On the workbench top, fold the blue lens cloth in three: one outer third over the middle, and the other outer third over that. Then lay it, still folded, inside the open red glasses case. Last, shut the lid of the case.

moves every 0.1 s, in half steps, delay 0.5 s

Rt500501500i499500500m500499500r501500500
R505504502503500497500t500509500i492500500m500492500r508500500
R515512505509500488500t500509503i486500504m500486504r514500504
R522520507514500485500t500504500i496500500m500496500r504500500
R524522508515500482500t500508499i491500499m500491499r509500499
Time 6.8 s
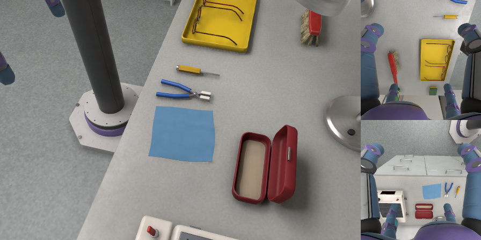C554 R425574344500600500584500554195t500390679i609500679m500609679r391500679 L547580419500600500416500446195t500610679i610500679m500390679r390500679

R527520510515502482500t500506498i494500498m500494498r506500498
R527518511514502480500t500507499i492500499m500492499r508500499
R529518509516502479500t500507499i490500499m500490499r510500499
R529518509515502478500t500508500i489500500m500489500r511500500
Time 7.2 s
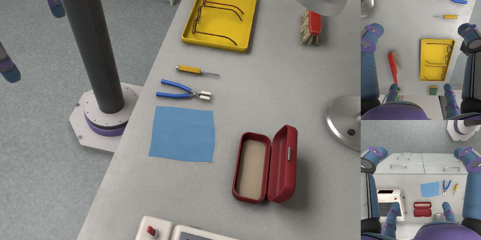C554 R427575345504600503584496554185t500398680i602500680m500602680r398500680 L547580419500600500416500446195t500610679i610500679m500390679r390500679

R531518508515502478500t500508500i489500500m500489500r511500500
R531516508515504478500t500507500i488500500m500488500r512500500
R532516508517504475500t500507500i489500500m500489500r511500500
R532516506517504475500t500507500i489500500m500489500r512500500
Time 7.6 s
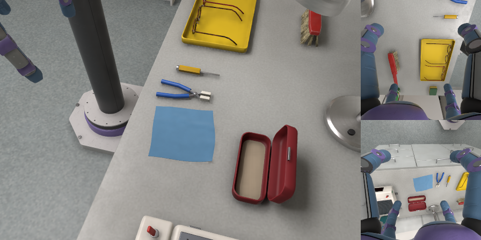C554 R434580347519597515582476551166t500406679i592500679m500592679r408500679 L547580419500600500416500446195t500610679i610500679m500390679r390500679

R534516505517506475500t500508500i488500500m500488500r512500500
R536514504516506473500t500509500i488500500m500488500r512500500
R535514502517508471500t500509500i488500500m500488500r512500500
R534514501517510471500t500511500i495500500m500495500r505500500
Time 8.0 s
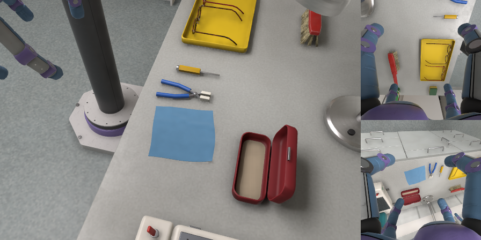C554 R441583349534591525578458546142t500416679i578500679m500578679r422500679 L547580419500600500416500446195t500610679i610500679m500390679r390500679

R533514499517510471500t500512500i495500500m500495500r505500500
R535514496515510471500t500512500
R534514494515512471500t500506499i487500497m500487497r513500497
R533514492517514471500t500514497i475500493m500475493r525500493
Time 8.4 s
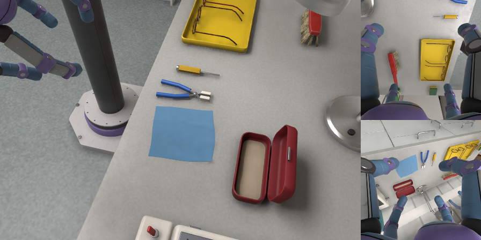C554 R449586351552579534570439537118t500426679i564500679m500564679r436500679 L547580419500600500416500446195t500610679i610500679m500390679r390500679

R533516492517516471500t500505500i494500499m500494499r506500499
R533518490515518471500t500499501i509500502m500509502r490500502
R533518490515518471500r484500504
R532518489516518473500i510500502m500510502
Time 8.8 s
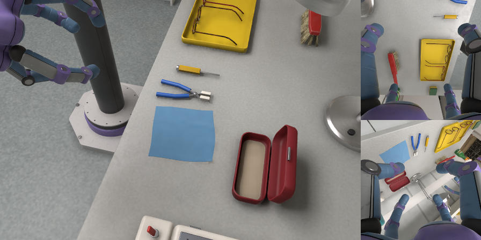C554 R456588351569562538557421524098t500441679i558500679m500558679r442500679 L547580419500600500416500446195t500610679i610500679m500390679r390500679

R531522491515520476500
R531524491515522476500
R529526492515524476500
R530526494515524476500
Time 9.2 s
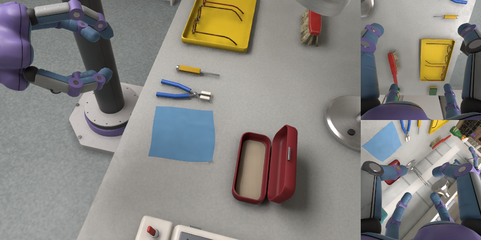C554 R463591349582544536543410510081t500447678i547500677m500547677r453500677 L547580419500600500416500446195t500610679i610500679m500390679r390500679

R530530494514524480500
R530530496514526480500
R523522498512520485500
R511512500
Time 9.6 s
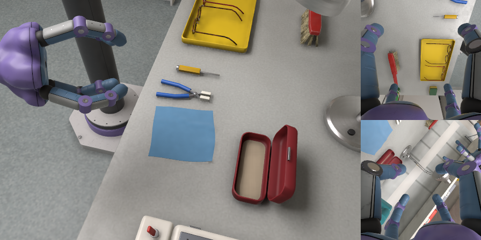C554 R470595347594521526524403493094t500443679i557500679m500557679r443500679 L547580419500600500416500446195t500610679i610500679m500390679r390500679

hold
hold
R501502502499502498500
R511512502506512494500
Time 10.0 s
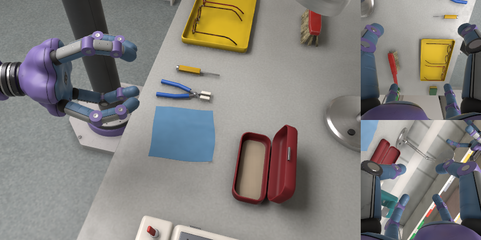C554 R477600345599504510506402480094t500443679i557500679m500557679r443500679 L547580419500600500416500446195t500610679i610500679m500390679r390500679

R524524502510522488500
R532528506514528485500
R534528507514532486500
R534522511513532489500
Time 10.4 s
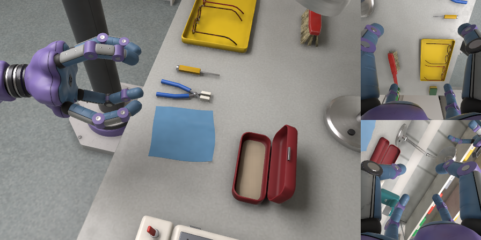C554 R477601345600502508504402479094t500443679i557500679m500557679r443500679 L547580419500600500416500446195t500610679i610500679m500390679r390500679

R534518513511532490500
R532512512510534492500
R532506512511534494500
R528498513512534498500
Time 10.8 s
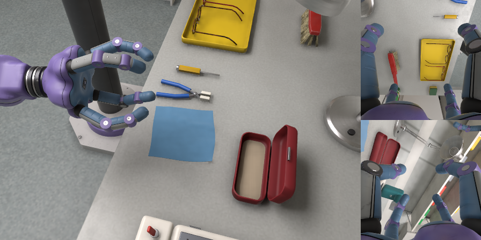C554 R483605345599493492491405472094t500443679i557500679m500557679r443500679 L547580419500600500416500446195t500610679i610500679m500390679r390500679

R526492512511534500500
R520486508510534503500
R517482505510532505500
R513482500513532506500
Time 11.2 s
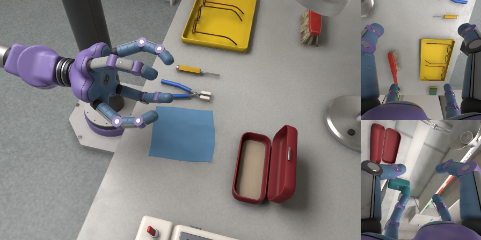C554 R489608346594488468477408468094t500443679i557500679m500557679r443500679 L547580419500600500416500446195t500610679i610500679m500390679r390500679

R509484497513530508500
R505488496515528512500
R504492494515526514500
R504496494516524515500
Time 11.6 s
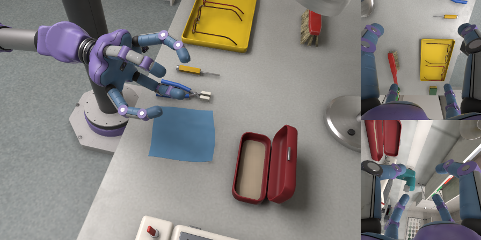C554 R494607347585491448470410468094t500443679i557500679m500557679r443500679 L547580419500600500416500446195t500610679i610500679m500390679r390500679

R506502494519522519500
R509510495523518522500
R514518497524514525500
R520526501525508527500
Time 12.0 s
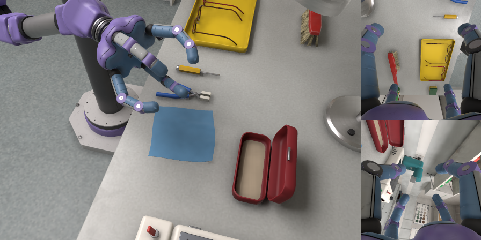C554 R495604346570504429469412465094t500443679i557500679m500557679r443500679 L547580419500600500416500446195t500610679i610500679m500390679r390500679

R525530504525504529500
R525534504525498529500
R527536505525494529500
R526536508525492529500
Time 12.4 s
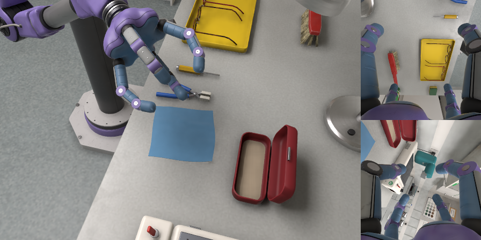C554 R496606345558524422476413456094t500443679i557500679m500557679r443500679 L547580419500600500416500446195t500610679i610500679m500390679r390500679

R527534510525490527500
R524532508524488525500
R522532507523486524500
R520530508521484522500
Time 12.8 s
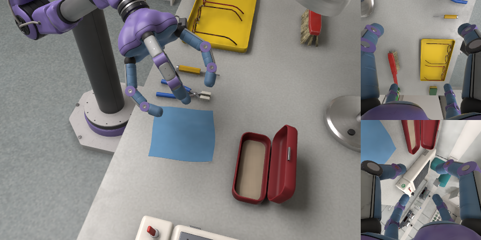C554 R501614346549548428493419441095t500443679i557500679m500557679r443500679 L547580419500600500416500446195t500610679i610500679m500390679r390500679

R515528507521484522500
R513524506520484520500
R510522505521484518500
R508520504521484518500
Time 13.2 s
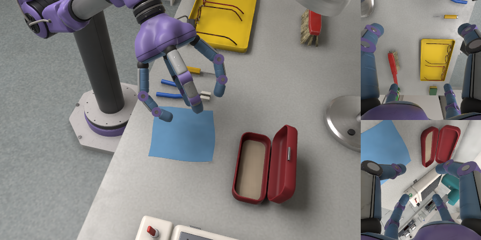C554 R506622348543568441513431429095t500443679i557500679m500557679r443500679 L547580419500600500416500446195t500610679i610500679m500390679r390500679

R505518502519484517500
R503516503518484515500
R501514504519484512500
R499512503519484510500
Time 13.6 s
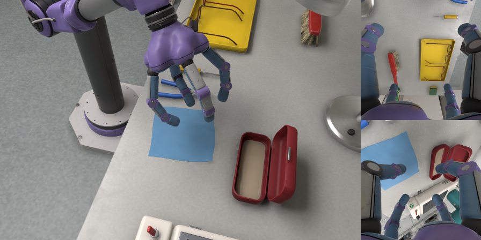C554 R509628350538582457531445422095t500443679i557500679m500557679r443500679 L547580419500600500416500446195t500610679i610500679m500390679r390500679

R496510501517486511500
R496508501516488509500
R496506501516488509500
R494506500515488507500
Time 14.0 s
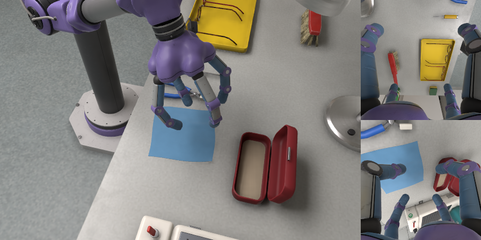C554 R510632351532591473546461420095t500443679i557500679m500557679r443500679 L547580419500600500416500446195t500610679i610500679m500390679r390500679

R496502499515488505500
R496502501510492503500
hold
R500502500
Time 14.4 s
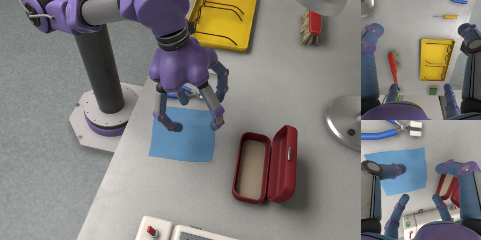C554 R509634352527596488557474422095t500443679i557500679m500557679r443500679 L547580419500600500416500446195t500610679i610500679m500390679r390500679

hold
hold
R501520496501500504500
R500538489501500508500
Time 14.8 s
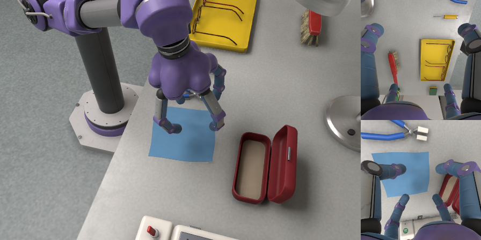C554 R508635353524597498563482424095t500443679i557500679m500557679r443500679 L547580419500600500416500446195t500610679i610500679m500390679r390500679

R500548487500500511500
R500542487499498509500
R500538494
R499530496
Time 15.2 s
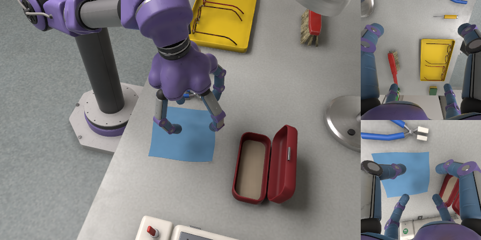C554 R508636353524597498563483424095t500443679i557500679m500557679r443500679 L547580419500600500416500446195t500610679i610500679m500390679r390500679

R498518501
hold
R500502500
hold
